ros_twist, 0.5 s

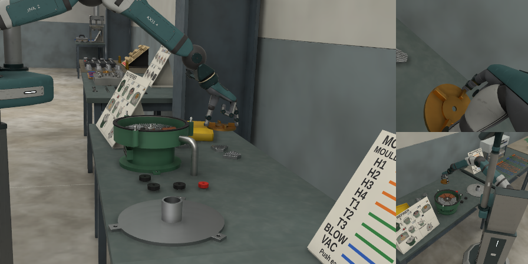R 456 606 181, -3 -1 -100, 59 81 -3, 60, tips 19 -3 126, 16 97 125, 7 45 62. Base. Camera 1331 -557 482, -63 75 -23, 76 65 4

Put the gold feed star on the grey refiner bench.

twist: {linear: {x: 0.059, y: 0.017, z: -0.187}, angular: {x: 0.00, y: 0.00, z: -0.04}}
gripper: {position: 0.045}
thumb: {thumb_x: -0.002, thumb_y: -0.002, thumb_z: 0.001}
index: {index_x: -0.002, index_y: 0.002, index_z: 0.001}
middle: {middle_x: 0.000, middle_y: 0.000, middle_z: 0.000}
cmd_vel: {linear: {x: 0.000, y: 0.000}, angular: {z: 0.000}}
